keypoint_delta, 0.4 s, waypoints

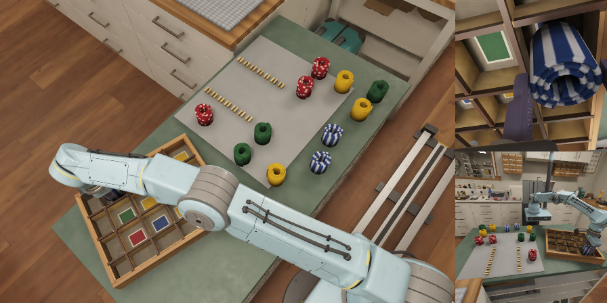R -377 818 290, 0 100 0, -53 0 85, 53. Base. Camera 910, -6 89 44, 100 7 0

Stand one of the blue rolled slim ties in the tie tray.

R500518501495500508505501492 B500499500
